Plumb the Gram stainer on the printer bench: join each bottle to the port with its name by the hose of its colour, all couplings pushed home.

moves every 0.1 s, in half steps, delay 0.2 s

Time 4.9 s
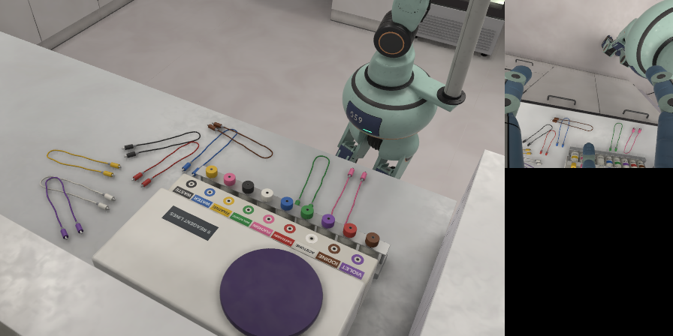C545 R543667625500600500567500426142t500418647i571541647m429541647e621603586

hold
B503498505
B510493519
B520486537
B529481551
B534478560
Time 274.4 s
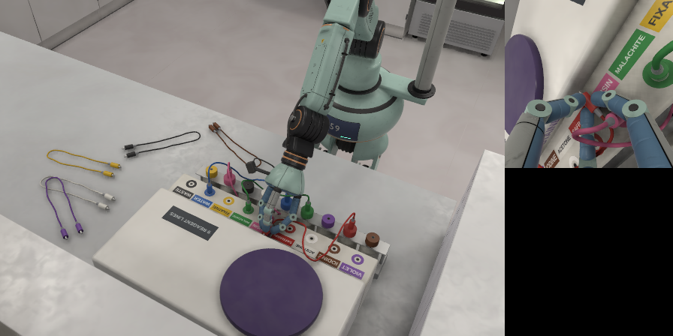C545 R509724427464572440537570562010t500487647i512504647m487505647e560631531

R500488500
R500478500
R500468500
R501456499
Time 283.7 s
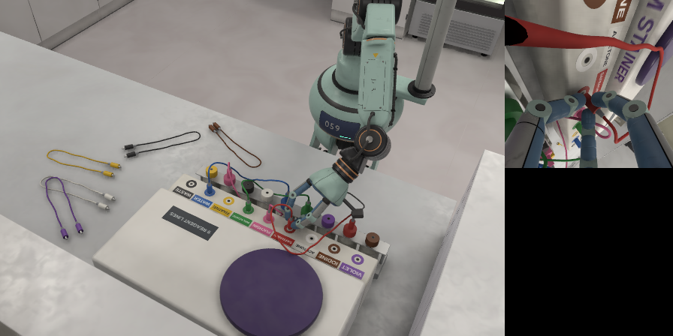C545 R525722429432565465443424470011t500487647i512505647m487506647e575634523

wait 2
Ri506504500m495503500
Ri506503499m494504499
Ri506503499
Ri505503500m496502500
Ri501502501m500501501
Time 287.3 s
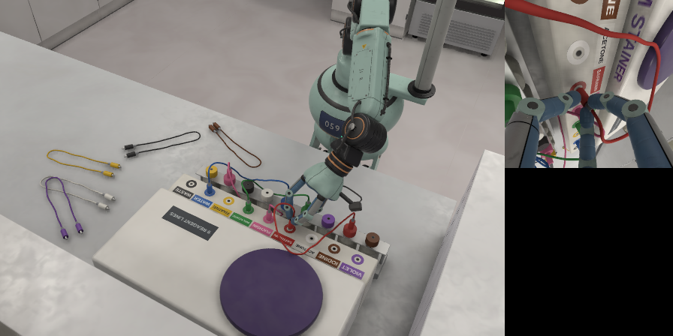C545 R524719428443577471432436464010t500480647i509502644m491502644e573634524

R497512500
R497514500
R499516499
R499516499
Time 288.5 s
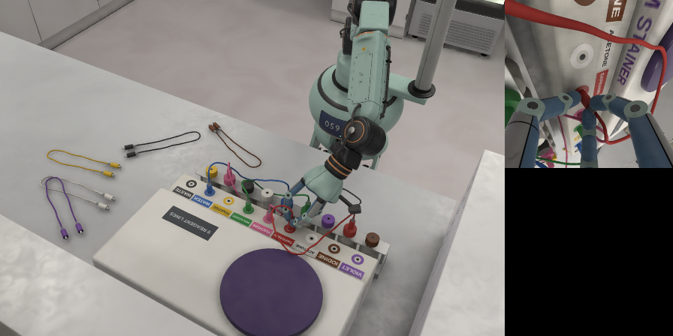C545 R524721428443576470432435465012t500480647i509506644m490506644e573635523

R497508500
R497502500
R497498500
R497494500
R500492500
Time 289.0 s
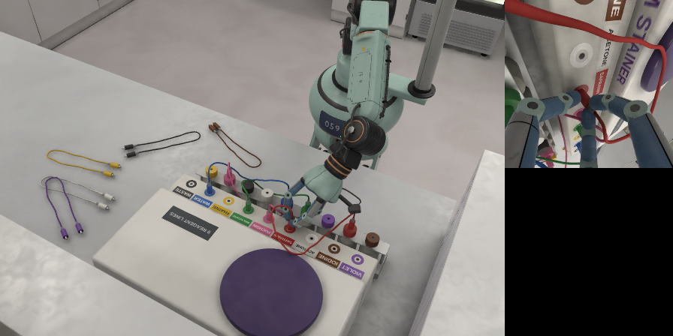C545 R524721428443577471432436464011t500480647i509504644m490505644e573635524

R501490501
Ri491498495m508498496
Ri491499496
Ri492498496
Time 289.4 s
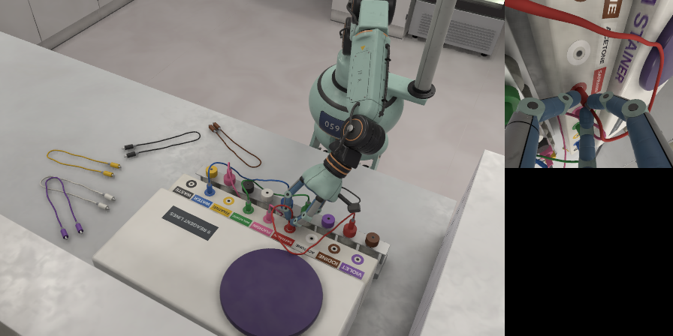C545 R523720428443577471432436464010t500480647i509501644m491502644e572634524

Rm508498496
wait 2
R511488505i511511503m490510503
R521476510i513512504m489512504
R529464517i513513504m488513504
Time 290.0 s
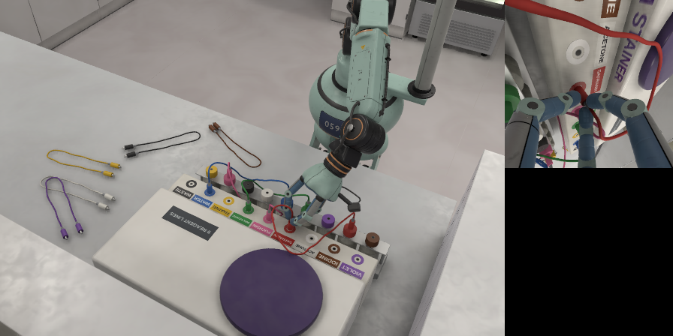C545 R523720428443577471432436464010t500480647i509500644m490501644e573634524

R530452518i504504501m496504501
R533438518i499499500m501499500
R531432517
R523450511503494500500i498498500
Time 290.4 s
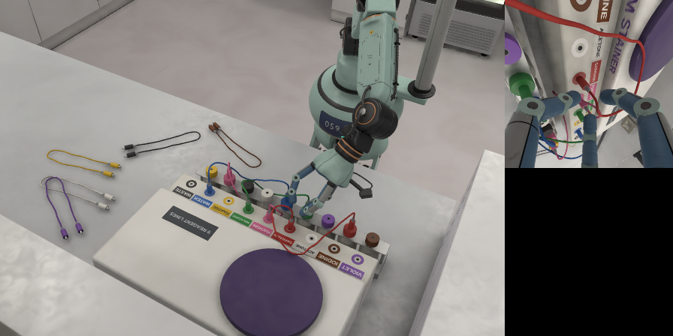C545 R530710432443577471432436464029t500480647i520512647m480513647e575629529

R511478505508486500500m501499500
R504490504514480503500
R504490504517474503500
R504486507517470503500
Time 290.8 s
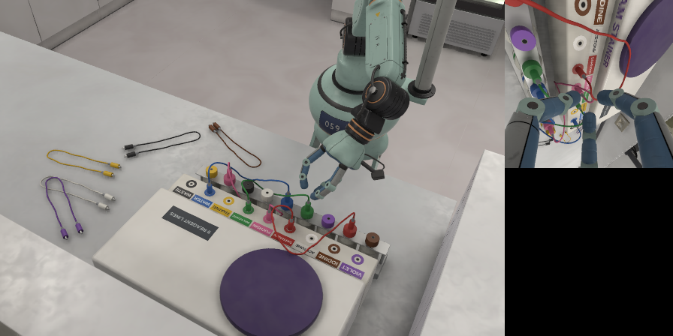C545 R534701434445578470435437457025t500480647i518510647m483511647e578623534

R503486511517470503500
R504488513517470503500
R503488514517470503500
R502488516517470503500
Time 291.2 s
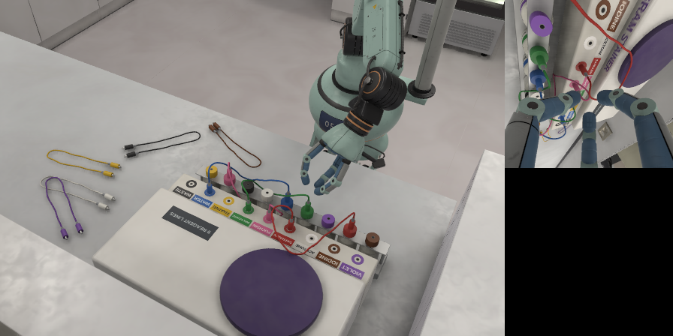C545 R535698436450580468449443436024t500480647i518510647m483511647e577621537

R500490517517470503500
R499490521517470503500
R499490524517468503500
R499490527516468504500
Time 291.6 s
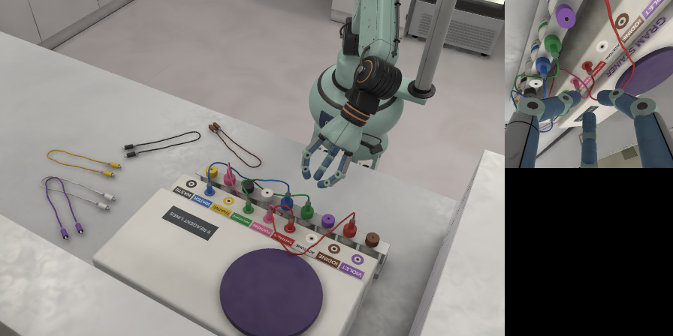C545 R536696439455583468467451419024t500480647i518510647m483511647e576618541

R498490528516470504500
R496492533516470504500
R495494537514468503500
R494492541514468503500
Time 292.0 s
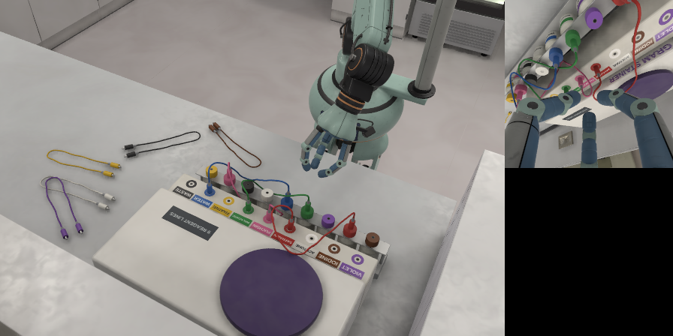C545 R535694446461586468489461409024t500480647i518510647m483511647e576615547

R494494547516470504500
R491496552516470504500
R484496557516468504500
R477498567516470504500
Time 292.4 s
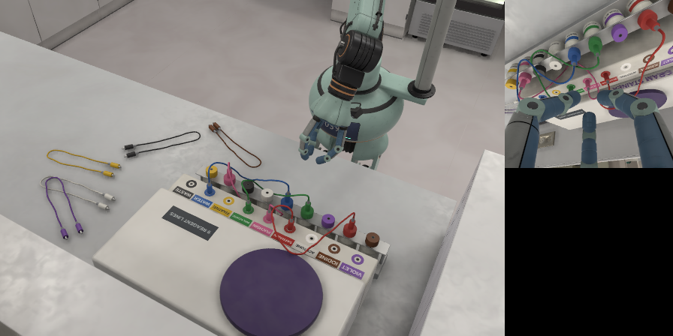C545 R534692455466588468513471405024t500480647i518510647m483511647e576611554

R470502574516472504500
R464506580516474501500
R462510583516480501500
R460512578514484503500
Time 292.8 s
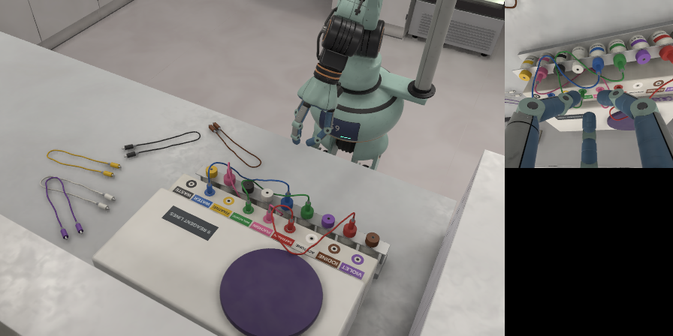C545 R529693471470591471536482408024t500480647i518510647m483511647e576607565

R460514576513488501500
R459516574511492500500
R457518576511494500500
R453518574511496500500
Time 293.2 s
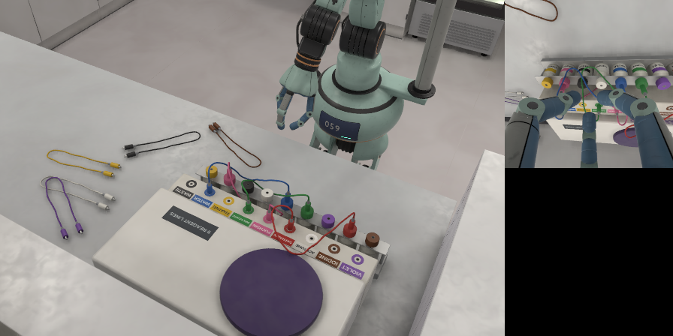C545 R520695488473593476546491412024t500480647i518510647m483511647e577605573

R452520573511500500500
R453520571510502501500
R453520571510502498500
R453522569508502497500
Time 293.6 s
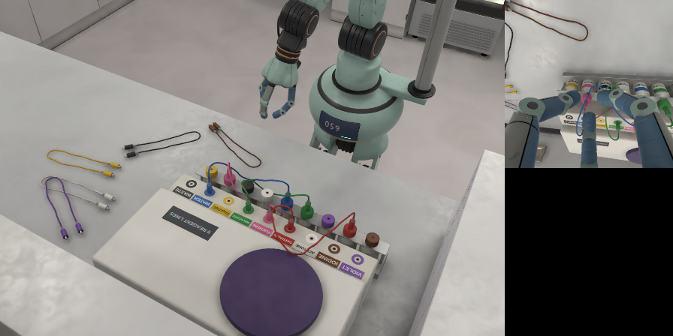C545 R510700505474595482548497412024t500480647i518510647m483511647e577604576

R450526569508502497500
R450530569510500498500
R452532570510500496500
R451536567508500494500
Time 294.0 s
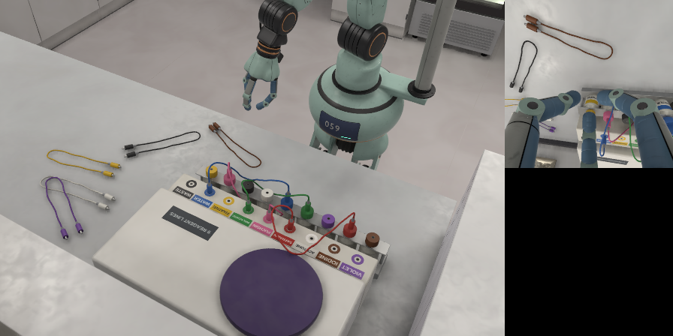C545 R499705520476596488547501412024t500480647i518510647m483511647e574604577

R453540563508498494500
R451548559508496494500
R451554550507496493500
R454560542507494490500
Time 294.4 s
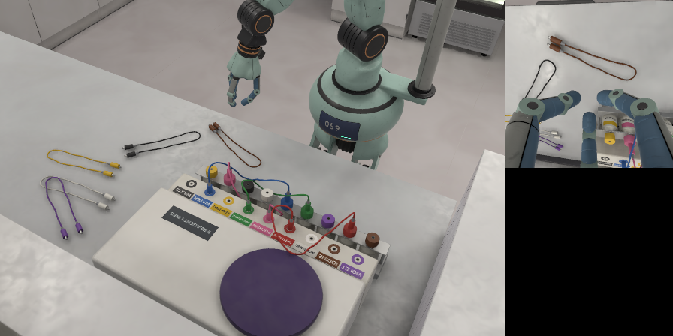C545 R489714535481598494549504413024t500480647i518510647m483511647e567606575

R457566536505492489500
R464574532505490489500
R469578526504492490500
R478578520504494490500
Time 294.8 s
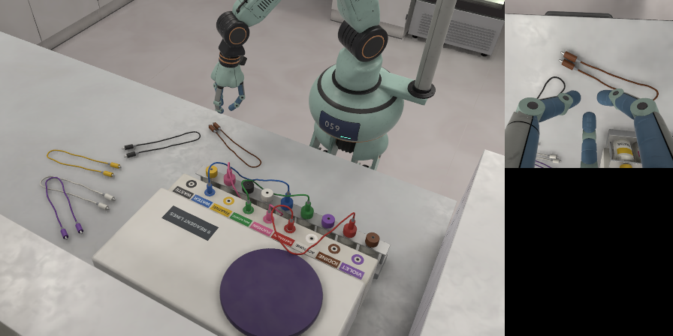C545 R479728544489599497554503416024t500480647i518510647m483511647e552612571

R485574516503496489500
R492558509503498491500
R497540506503498494500
R500518500
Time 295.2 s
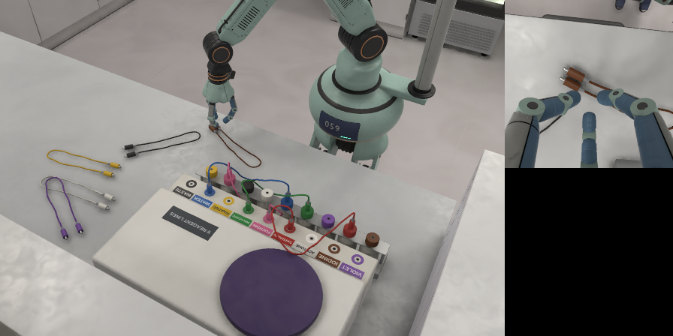C545 R475744548498600499558500418024t500480647i518510647m483511647e537621568

hold
hold
hold
hold
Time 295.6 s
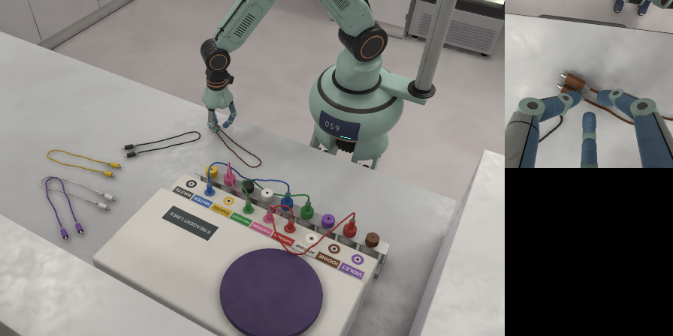C545 R474748548500600500558500419024t500480647i518510647m483511647e534624567

R500502500
R499504501
R499506501
R499506501
R500508500
R499510499
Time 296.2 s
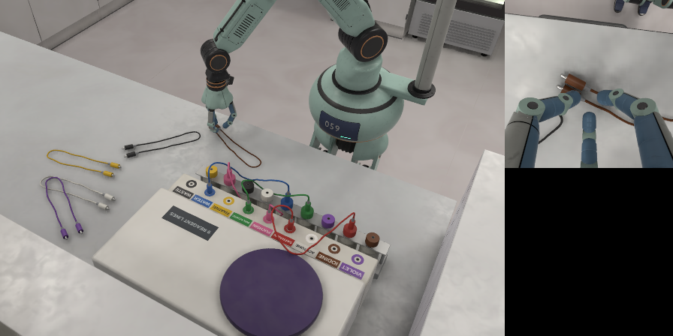C545 R474749549500600500558500419024t500480647i518510647m483511647e533624567

R499510499
R499508501
R500506500
R500500500
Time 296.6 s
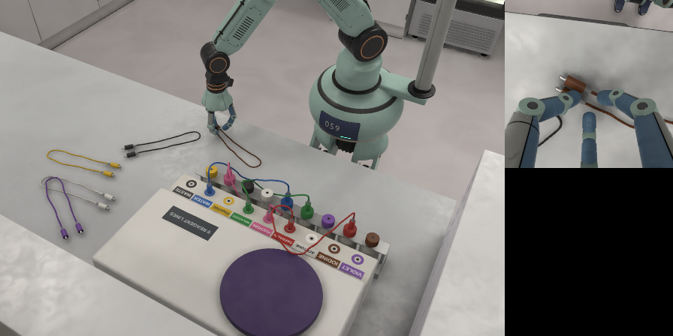C545 R474751548500600500558500419024t500480647i518510647m483511647e532626566

hold
hold
hold
hold
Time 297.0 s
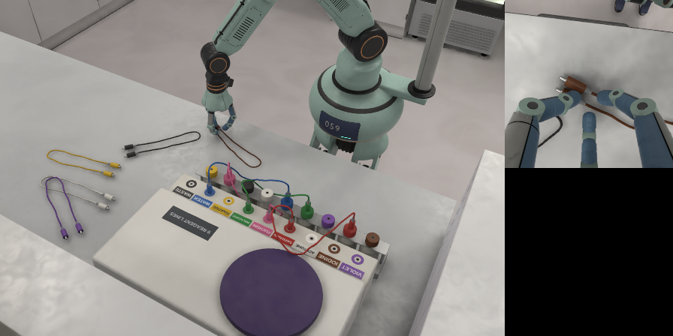C545 R474751549500600500558501419024t500480646i518510647m483511647e532626566

hold
R497500497
R494498494
R491500494
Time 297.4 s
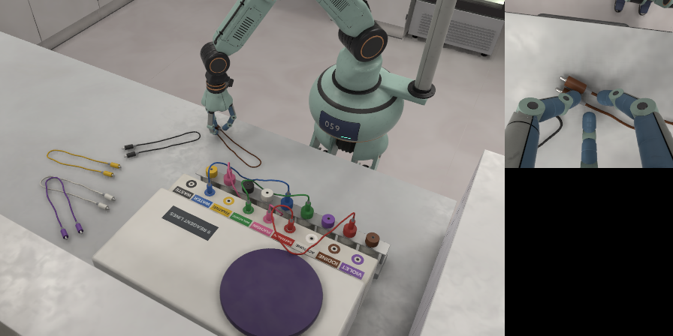C545 R474751549500600500558500419024t500480646i518510647m483511647e532626566

R487502493
R487502490
R490502490
R490502493
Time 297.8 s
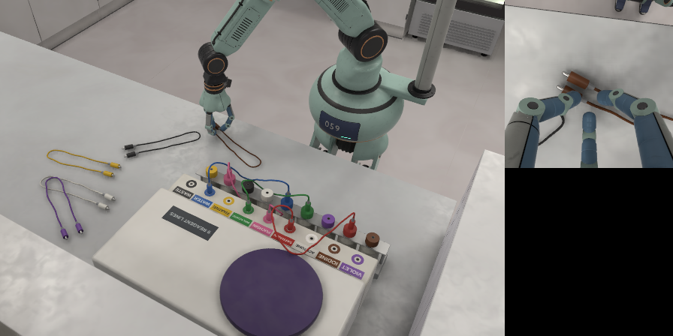C545 R472750547500600500558500419024t500481646i518510647m483511647e531626566

R490502493
R493502493t500499501
R494502494
hold
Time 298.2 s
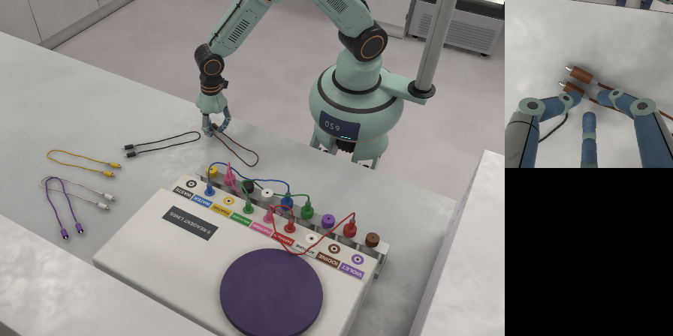C545 R470750546500600500558501419024t500480646i518510647m483511647e530628565

hold
hold
hold
hold
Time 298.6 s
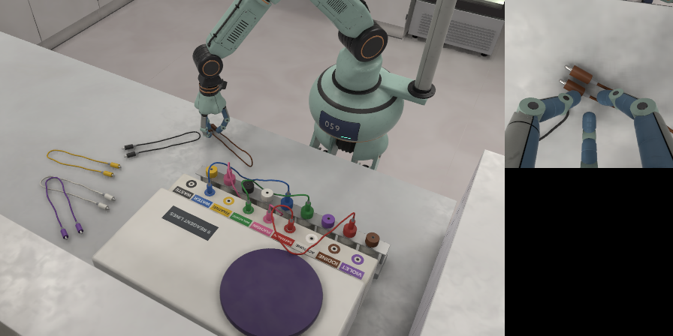C545 R469750545500600500558501419024t500480647i518510647m483511647e529628565

hold
hold
hold
Rt500499500
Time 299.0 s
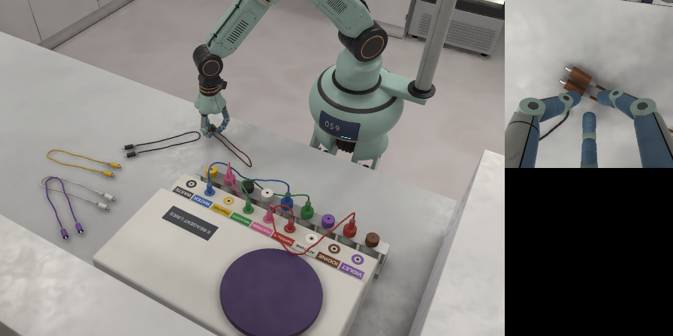C545 R469750545499600500558501419024t500480647i518510647m483511647e530628565

R500502500
R500494500
R501488501
R501490501
Rt500501500
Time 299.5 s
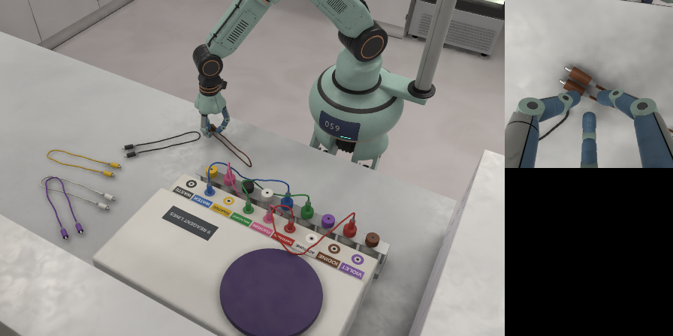C545 R469750545500600500558501419025t500479647i518510647m483511647e530628565

hold
hold
R503496494t500488500i510506500m490505500
R510494487500502500500t500476500i520512500m479511500
R518492479500504500500t500466500i529517500m470517500
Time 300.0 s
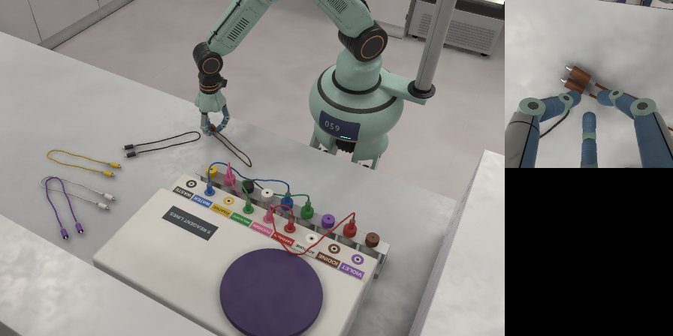C545 R469749545500600500558500419024t500480647i518510647m483511647e530627565

R522490474t500463500i533519500m466519500
R524492473499504499500t500467499i531518499m469518499
R525492471
R525494471t500488499
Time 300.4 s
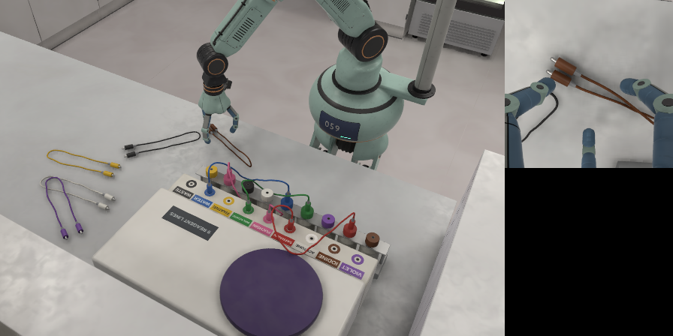C545 R473747540500600500557500418100t500441648i549528648m450529648e533626564

R525496471500502500500
R526500470i502501500
R525504471t500501500
R521512476t500501500
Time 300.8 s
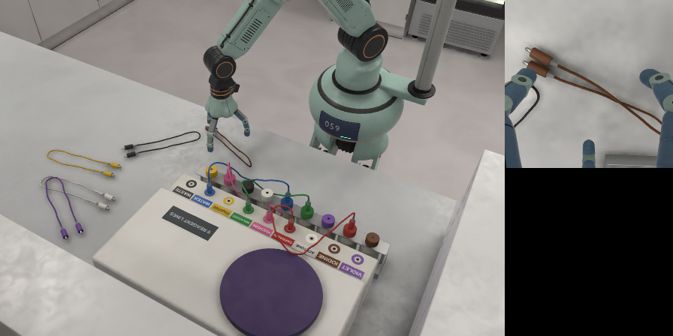C545 R479746534500600500555500416134t500424646i565537647m435537647e536624561

R515518481
R508518489
R503514497
hold
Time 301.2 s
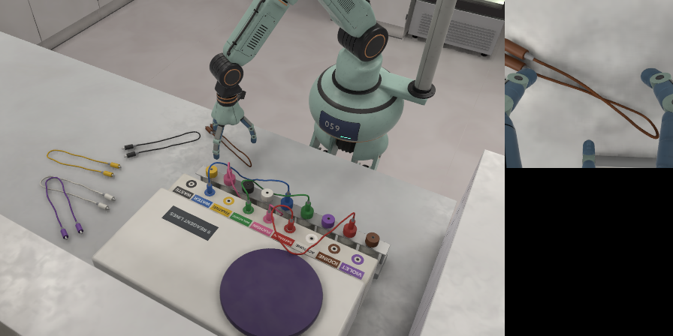C545 R483748529500600500555500416135t500424646i566538647m435537647e538625559

hold
R500500500
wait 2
R500502500
R500504500
R500506500
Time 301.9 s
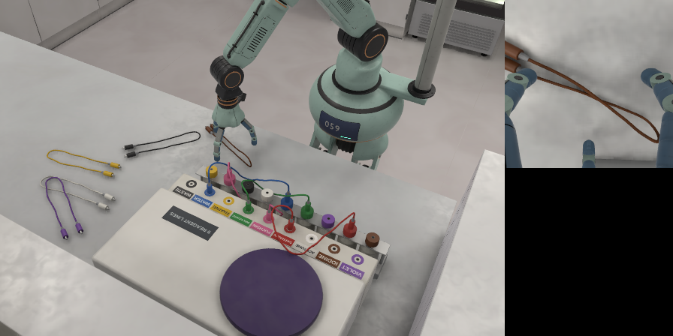C545 R483750529500600500555500416135t500424646i566538647m435537647e537625558

R500508500
R500510500
R500510500
R500508500
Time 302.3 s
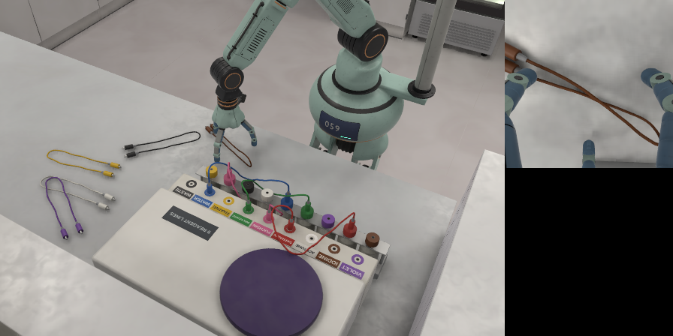C545 R483751529500600500555500416135t500424646i566538647m435537647e537626558

R501508499
hold
R499504499
hold
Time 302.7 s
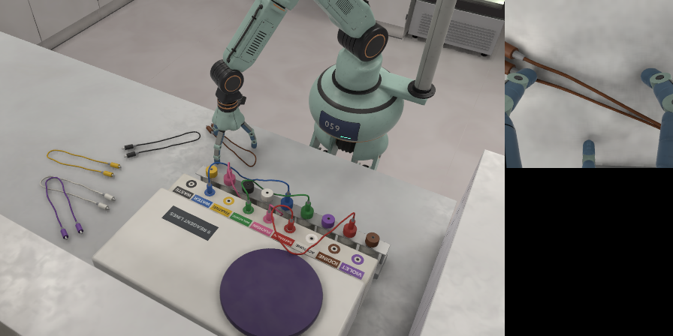C545 R483753529500600500555500416135t500424646i566538647m435537647e536627557

hold
hold
hold
R496500499
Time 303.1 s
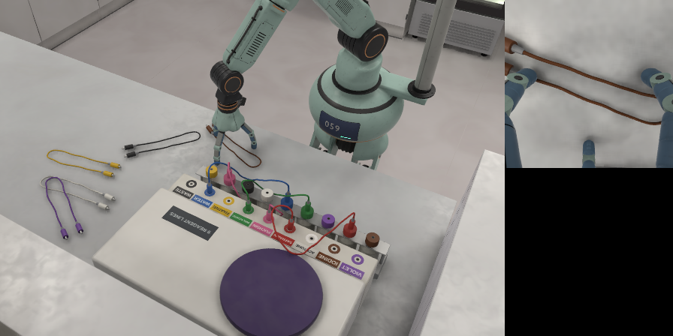C545 R483753528500600500555500416135t500424646i566538647m435537647e535627557

R490502499
R486502497
R482502496t500501501
R480500497
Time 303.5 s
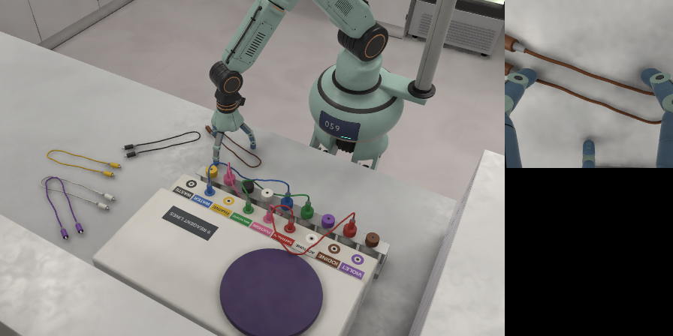C545 R482754528500600500555500416135t500424646i566538647m435537647e535628557

R479500496
R480500495
R482500493
R483500495
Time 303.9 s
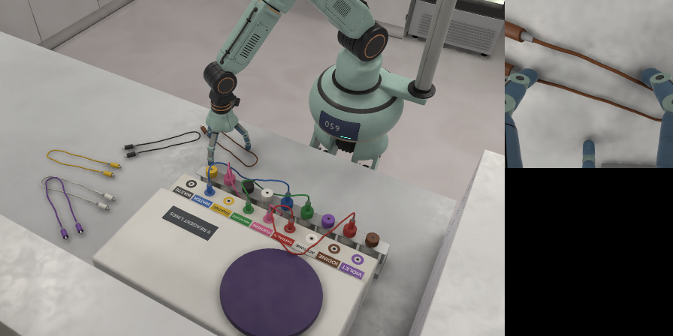C545 R478753527500600500555500416134t500425647i566538647m435537647e533630556

R484500493
R489500495t500499499
R491500497
hold
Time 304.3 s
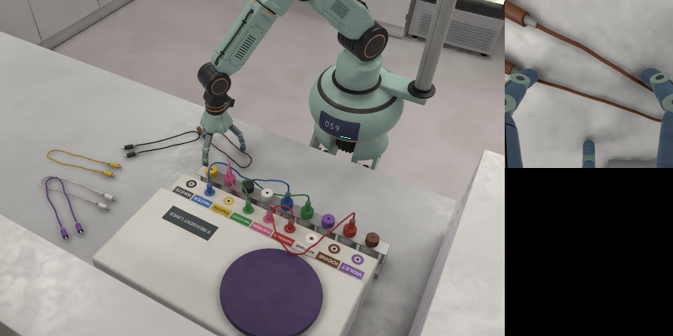C545 R474753526500600500555500416134t500425647i566538647m435537647e531632556

hold
hold
hold
R503492500
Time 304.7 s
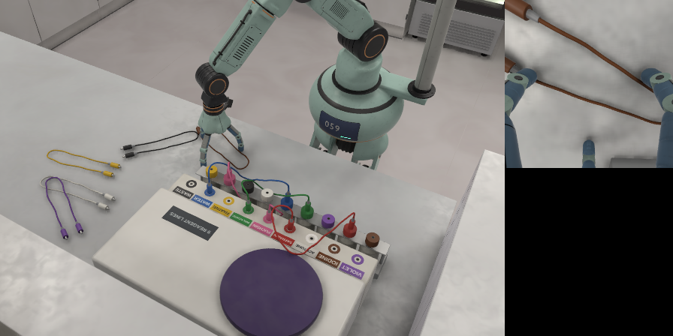C545 R473753526500600500555500416135t500424646i566538647m435537647e530632556

R503484500
R504474501
R504468501
R503478500
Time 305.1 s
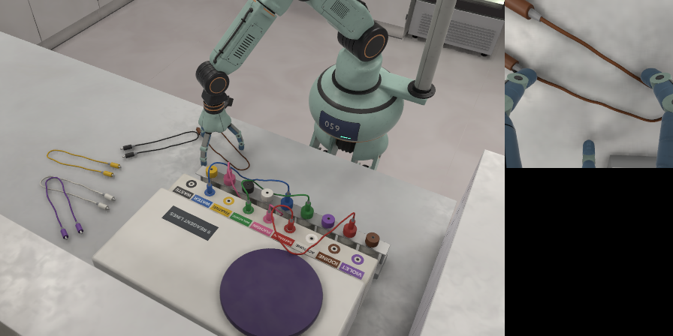C545 R473752526500600500555500416135t500424646i566538647m435537647e531631556

hold
hold
hold
hold
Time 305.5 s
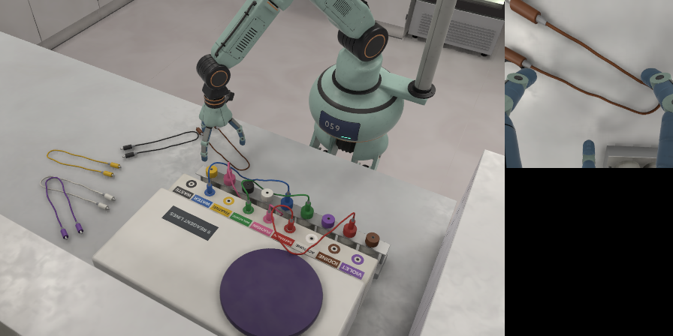C545 R474747526500600500555500416135t500424646i566538647m435537647e533629557

R500494500506500503500t500513500i490494500m510494500
R500490500514498505500
R501484501520498511500t500511500i490494500m510494500
R503480506524498515500t500505500i490495500m510494500
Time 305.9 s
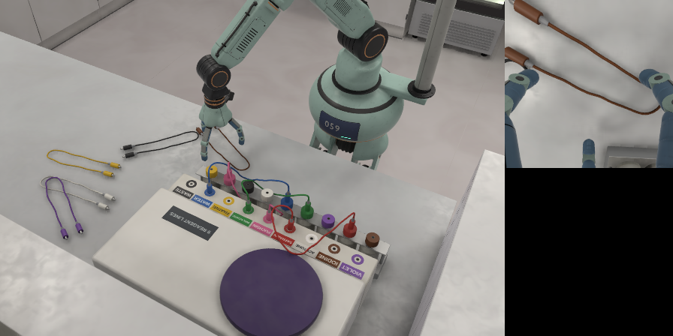C545 R474746526499600503555503417123t500431647i561535647m440535647e534629557

R502478507526498517500t500504500i490494500m510494500
R500482508527498518500t500504500i490494500m510494500
R500484514526498519500t500506500i490494500m510494500
R502484521524498521500t500508500i490494500m511494500
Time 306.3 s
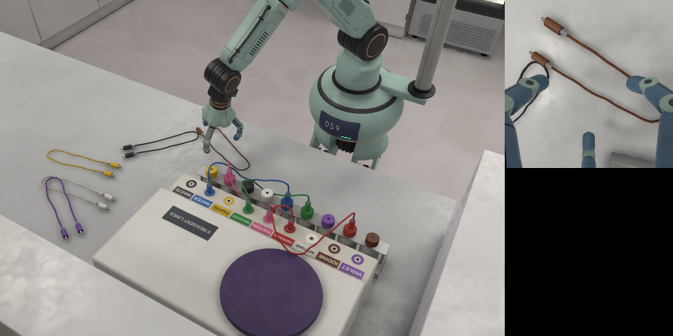C545 R474742528487597521555524420099t500440647i549528647m452527647e538627554

R502484530524500521500t500509500i490494500m511494500
R502486535523500522500t500509500i490494500m511494500
R499488544524500524500t500508500i489494500m511494500
R497494552524502521500t500512500i489494500m511494500
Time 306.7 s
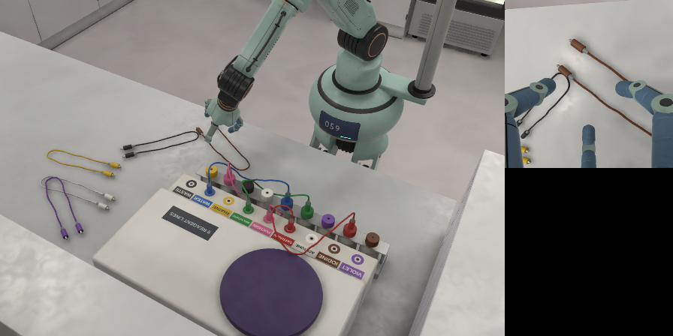C545 R474738534472588537550547427075t500449646i538521647m464521647e542626551

R497506561524502521500t500512500i489494500m511494500
R495518565524500518500t500512500i489494500m511494500
R494536558523500511500t500512500i491495500m505497500
R494548544518502504500t500512500i495497500m505497500
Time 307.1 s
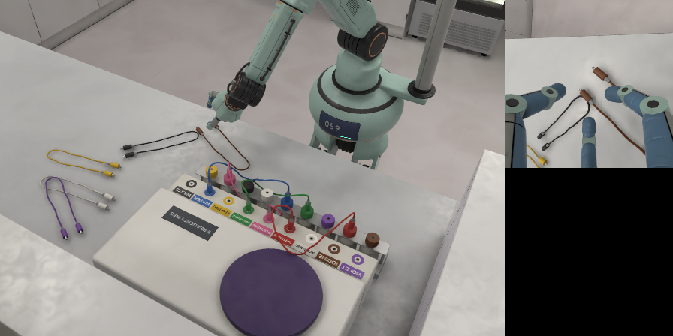C545 R473738546459575552540566437047t500462647i525515647m476514647e543625550

R495544526513502501500t500512500i496498500
R495530511t500502499i495497498m506497498
R497516506501500499500t500508497i487492494m513492494
Rt500503499i496498498m503498498
